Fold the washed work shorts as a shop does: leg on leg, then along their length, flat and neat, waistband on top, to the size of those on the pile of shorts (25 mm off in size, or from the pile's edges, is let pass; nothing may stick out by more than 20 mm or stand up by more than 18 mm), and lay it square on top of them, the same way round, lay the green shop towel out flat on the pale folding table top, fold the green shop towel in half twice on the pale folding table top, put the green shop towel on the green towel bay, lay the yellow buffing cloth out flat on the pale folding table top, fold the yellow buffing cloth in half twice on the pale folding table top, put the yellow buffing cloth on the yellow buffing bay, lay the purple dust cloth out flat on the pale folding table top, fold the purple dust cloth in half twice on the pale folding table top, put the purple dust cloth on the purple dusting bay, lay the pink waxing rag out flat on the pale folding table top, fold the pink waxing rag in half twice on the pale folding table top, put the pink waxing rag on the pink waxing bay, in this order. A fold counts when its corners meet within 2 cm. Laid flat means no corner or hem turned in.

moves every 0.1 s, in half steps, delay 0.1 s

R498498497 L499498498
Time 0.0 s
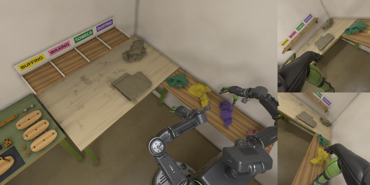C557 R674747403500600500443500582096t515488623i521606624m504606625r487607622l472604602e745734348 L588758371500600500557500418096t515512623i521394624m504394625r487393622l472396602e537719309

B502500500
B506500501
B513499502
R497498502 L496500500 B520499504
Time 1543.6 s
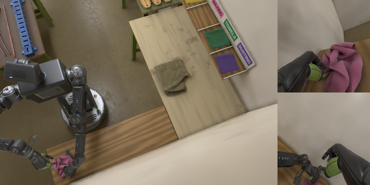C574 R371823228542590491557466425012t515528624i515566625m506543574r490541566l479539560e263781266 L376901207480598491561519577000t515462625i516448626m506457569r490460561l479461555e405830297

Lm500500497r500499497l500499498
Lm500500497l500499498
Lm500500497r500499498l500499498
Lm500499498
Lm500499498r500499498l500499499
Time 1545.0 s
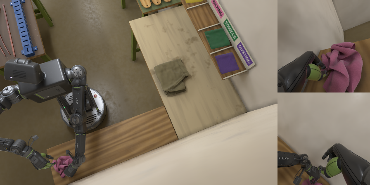C574 R372823228541591491557466425012t515528624i515566625m506543574r490541566l479539560e263781266 L376901207480598491561519577000t515463625i516448626m506455563r490457556l478458551e403830298

hold
hold
hold
hold
hold
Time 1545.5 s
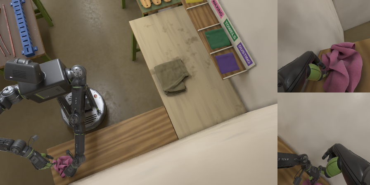C574 R372823228541591491557466425012t515528624i515566625m506543574r490541566l479539560e263781266 L376901207480598491561519577000t515463625i516448626m506455563r490457556l478458551e402831298

hold
hold
hold
hold
hold
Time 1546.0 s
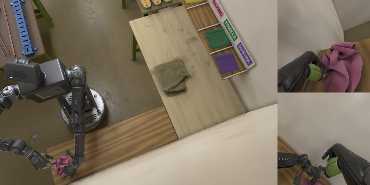C574 R372823228542591491557466425012t515528624i515566625m506543574r490541566l479539560e263781266 L376901207480598491561519577000t515463625i516448626m506455563r490457556l478458551e402831298

hold
hold
hold
hold
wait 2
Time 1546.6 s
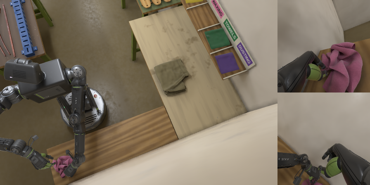C574 R372823228542591491557466425012t515528624i515566625m506543574r490541566l479539560e263781266 L376901207480598491561519577000t515463625i517448626m506455563r490457556l478458551e402831298

hold
hold
hold
hold
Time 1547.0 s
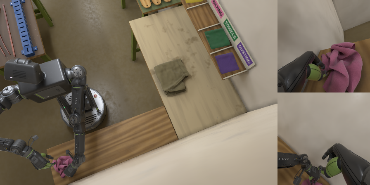C574 R372823228542591491557466425012t515528624i515566625m506543574r490541566l479539560e263781266 L376901207480598491561519577000t515463625i517448626m506455563r490457556l478458551e402831298

hold
hold
hold
hold
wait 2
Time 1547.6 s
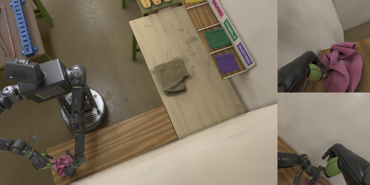C574 R372823228542591491557466425012t515528624i515566625m506543574r490541566l479539560e263781266 L376901207480598491561519577000t515463625i517448626m506455563r490457556l478458551e402831298

hold
hold
hold
hold
